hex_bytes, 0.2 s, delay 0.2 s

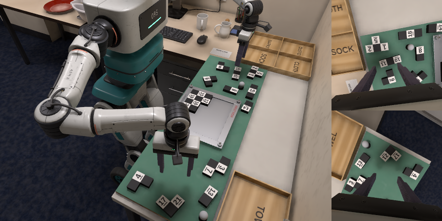R 28 698 401, 1 100 0, -99 1 16, 78. L 375 691 1025, 0 100 0, -49 0 -87, 77. Base. Camera 788, 0 72 69, 100 1 0

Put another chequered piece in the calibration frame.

91E80181A7FD7FC9CA64C800800800800800800652800800800
